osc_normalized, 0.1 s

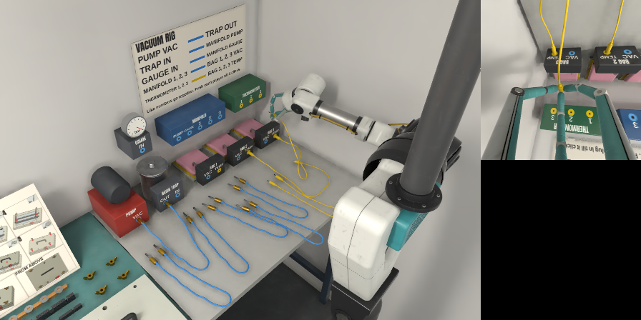R 691 -572 171, 65 -19 -73, 52 82 25, 8, tips 0 -13 199, 10 6 199, -6 4 197. Base. Camera -149 555 1101, 51 -57 -64, -74 -67 0

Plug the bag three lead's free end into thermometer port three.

[0.053, -0.038, 0.024, 0.014, 0.000, -0.021, 1.00, 0.000, 0.000, 0.000, 0.000, 0.000, 0.000, 0.000, 0.000, 0.000, 0.000, 0.000, 0.000]
